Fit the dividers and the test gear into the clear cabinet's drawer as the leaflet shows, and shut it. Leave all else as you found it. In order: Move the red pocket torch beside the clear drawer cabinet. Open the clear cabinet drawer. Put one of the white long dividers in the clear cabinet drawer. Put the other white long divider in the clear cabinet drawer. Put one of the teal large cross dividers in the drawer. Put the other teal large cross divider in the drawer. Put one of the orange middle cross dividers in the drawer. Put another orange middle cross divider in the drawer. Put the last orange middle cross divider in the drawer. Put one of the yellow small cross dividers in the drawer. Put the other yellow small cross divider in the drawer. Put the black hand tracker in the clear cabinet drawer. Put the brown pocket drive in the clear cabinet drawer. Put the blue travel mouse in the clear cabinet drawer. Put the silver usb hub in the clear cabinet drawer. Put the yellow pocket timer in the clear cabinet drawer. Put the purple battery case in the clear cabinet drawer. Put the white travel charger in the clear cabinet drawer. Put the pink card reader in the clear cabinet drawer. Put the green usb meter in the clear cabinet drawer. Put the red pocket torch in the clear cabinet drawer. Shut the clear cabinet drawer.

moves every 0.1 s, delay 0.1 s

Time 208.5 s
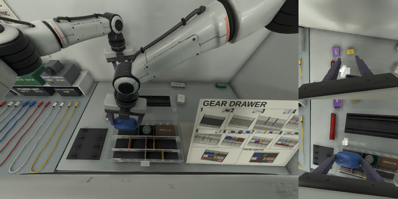C552 R473605297480598502598520498098e551500295 L464596366501600500597499526058e425524302 E500552

R500522500
R500520500e492509503
R500513500
R500507500
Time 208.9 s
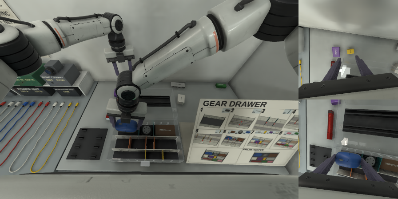C552 R473612297480598502598520498098e549504296 L464596366501600500597499526058e425524302 E500552

hold
hold
hold
R501505500
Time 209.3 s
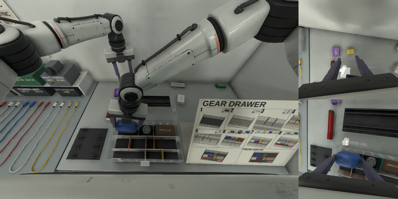C552 R473613298478597502597522498098e549504297 L464596366501600500597499526058e424524302 E500552

hold
hold
R500502500500500499500
R500500499500500501500
hold
